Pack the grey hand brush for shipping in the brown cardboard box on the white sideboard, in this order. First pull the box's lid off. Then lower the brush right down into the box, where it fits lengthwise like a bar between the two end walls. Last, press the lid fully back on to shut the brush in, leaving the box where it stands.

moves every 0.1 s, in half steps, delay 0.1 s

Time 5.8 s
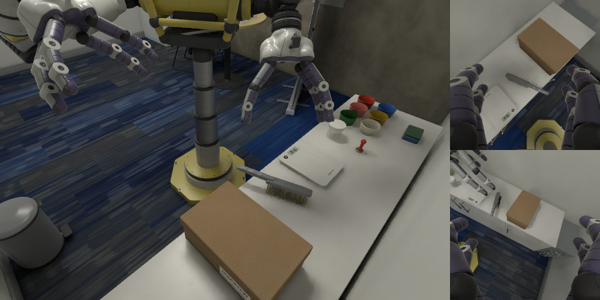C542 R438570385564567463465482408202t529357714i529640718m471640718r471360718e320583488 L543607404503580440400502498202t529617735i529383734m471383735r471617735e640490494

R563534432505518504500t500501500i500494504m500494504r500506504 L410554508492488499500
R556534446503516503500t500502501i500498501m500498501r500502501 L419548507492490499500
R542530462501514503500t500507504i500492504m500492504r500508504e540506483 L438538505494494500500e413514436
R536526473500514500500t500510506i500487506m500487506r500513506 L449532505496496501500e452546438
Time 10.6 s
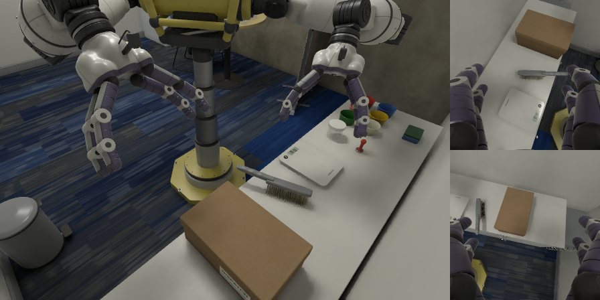C542 R464591361551575458445491417202t529362720i529638720m471638720r471362720e350579475 L576616412475576440408500539202t529617735i529383735m471383735r471617735e681586539

Le490532492
Le490532492
Le491534495
Le488538491
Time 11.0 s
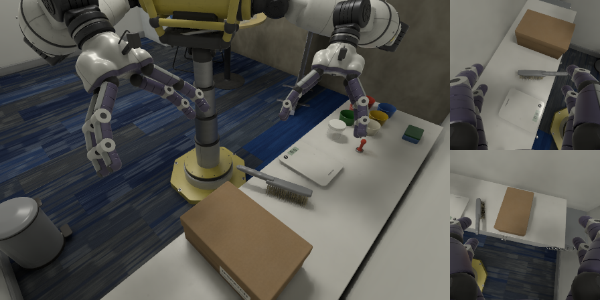C542 R464591361551575458445491417202t529362720i529638720m471638720r471362720e350579475 L576616412475576440408500539202t529617735i529383735m471383735r471617735e678595537

Le485542488
Le483542488
Le481544487
Le480546486
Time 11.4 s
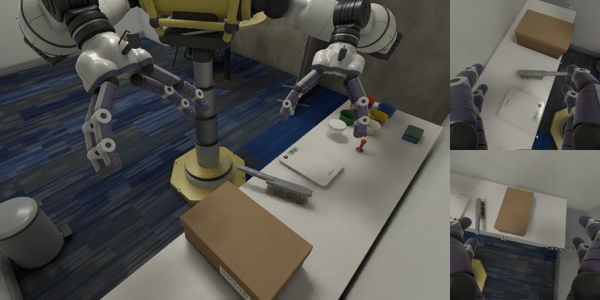C542 R464591361551575458445491417202t529362720i529638720m471638720r471362720e350579475 L576616412475576440408500539202t529617735i529383735m471383735r471617735e676602535

Le476548483
Le476548483
Le475548482
Le471548479
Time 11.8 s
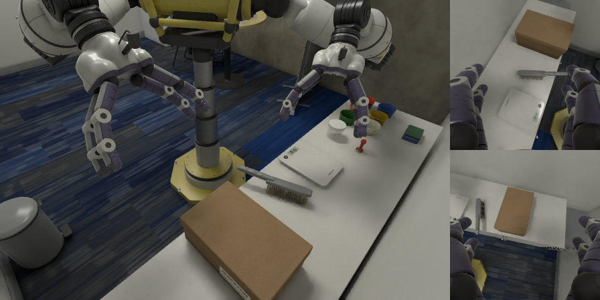C542 R464591361551575458445491417202t529362720i529638720m471638720r471362720e350579475 L576616412474576440408500539202t529617735i529383735m471383735r471617735e670615532

Le468550478
Le471540481
hold
hold
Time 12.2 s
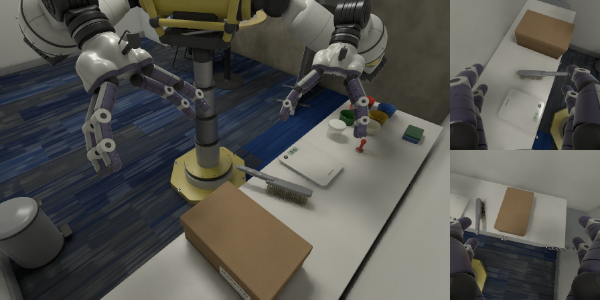C542 R464591361551575458445491417202t529362720i529638720m471638720r471362720e350579475 L576616412474576440408500539202t529617735i529383735m471383735r471617735e664624529

hold
Rt500504503i500496503m500496503r500504503 L486500497503494499500
Rt500506503i500493504m500493504r500508504 L469500493503490499500
Rt500503503i500496503m500497503r500504503 L458498491503488499500e516446457
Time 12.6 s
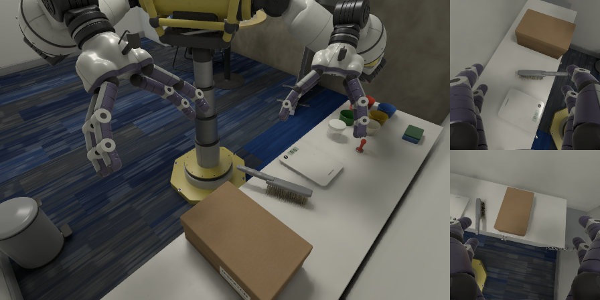C542 R464591361551575458445491417202t529364722i529636721m471636721r471364721e350579475 L575617411477577440407500536202t529617735i529383735m471383735r471617735e665620525

Rt500506503i500491504m500491504r500509504 L460498492502488501500e515442459
Rt500499500i500501500m500501500r500498500 L462500494502490501500
R500500500500500500500 L460500494502492501500
Rt500497499 L458500493502492501500e488478447
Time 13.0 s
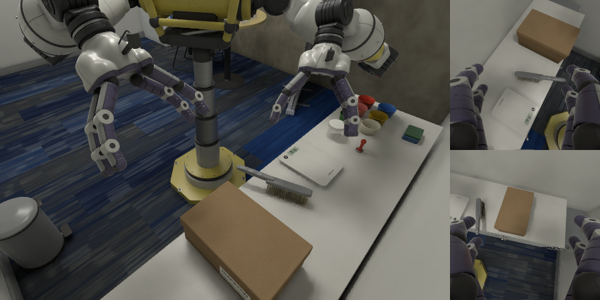C542 R464591362551575458445491417202t529369725i529629725m471630725r471371725e350579475 L567617410483578439404500527202t529617735i529383735m471383735r471617735e667610517

L462500493504490501500e484480445
L464500493504490501500e474496444
L462500494504490501500e461516439
L460502494502490501500e451530437
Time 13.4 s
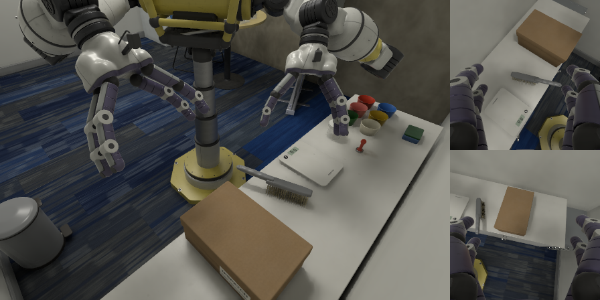C542 R464591361551576459445491417202t529366724i529633724m471633724r471366724e350579475 L559617408489579440402500518202t529617735i529383735m471383735r471617735e660608500

L462500494502490501500
L447504493503486499500
L426508492503480499500
L411514493501478498500
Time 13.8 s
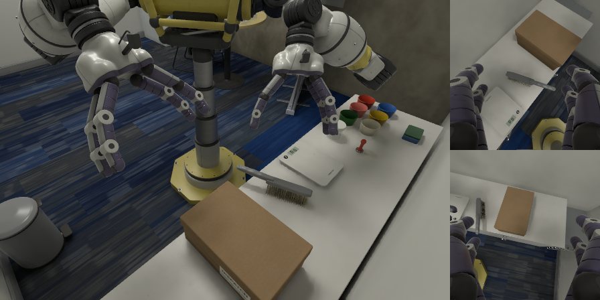C542 R464591362551576459446491417202t529366724i529633724m471633724r471366724e350579475 L549617407495580440400499507202t529617735i529383735m471383735r471617735e644616483

L414520496497480497500e407504411
L421524501495484496500e442462426
L429526502493488495500e464436436
L429530502494490498500e467426439
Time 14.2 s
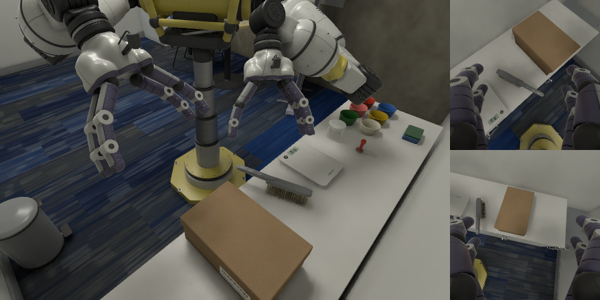C542 R464591361551576459446491417202t529366724i529633724m471633724r471366724e350579475 L532622406507578438400502492202t529617735i529383735m471383735r471617735e628611466

L431532502496490501500e464424440
R502500501 L431530502497490501500e456420439
R506508500500502500500 L432532501497490501500e450410439
R511514500 L430532498496490501500e436410441
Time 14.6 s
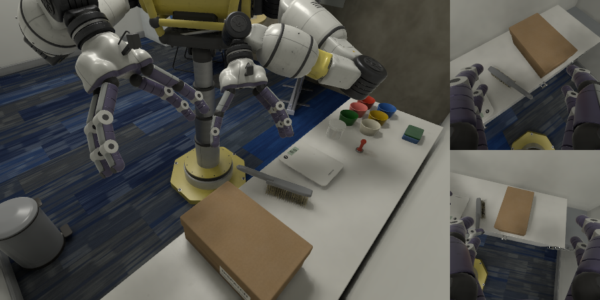C542 R464591361551576459445491417202t529366724i529633724m471633724r471366724e351579475 L517628406516573434402504481202t529617735i529383735m471383735r471617735e616595451

R515524499502504501500 L429536495496488499500e424414440
R526536499504506501500 L418542491496486499500e395410438
R534552500504508501500 L414546486494482498500e370406442
R547564500506510502500 L412550479492478497500e354420451
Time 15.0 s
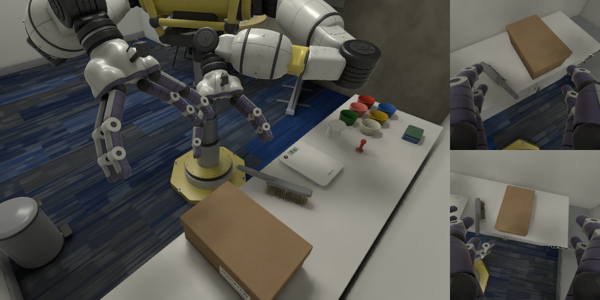C542 R468596361549577459443493418202t529366724i529633724m471633724r471366724e353580474 L504635405525568431405504470202t529617735i529383735m471383735r471617735e599581441

R551572500506512502500 L416550474492478497500e350440467
R559578500506512502500 L418556464491476497500e348460479
R559582500506514502500 L421558454488474498500e352478491
R559580500508514503500 L427560448488474498500e359488502
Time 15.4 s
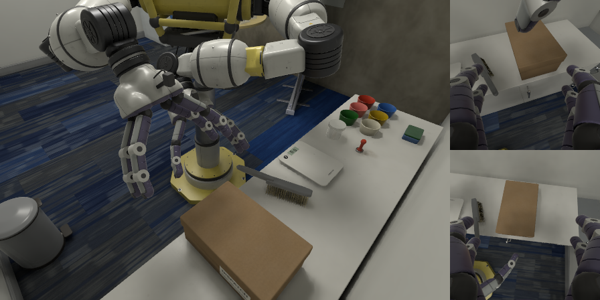C542 R480613361544580460436497423202t529366724i529633724m471633724r471366724e366586473 L485647397544558431414505449202t529617735i529383735m471383735r471617735e556568432

R555576501506512502500 L440560444488476498500e364478510
R547560500504510501500 L451552448490482498500e384474515
R532550501503508503500 L463540461493488502500e414484515
R523528500 L475524474496494505500e449480511
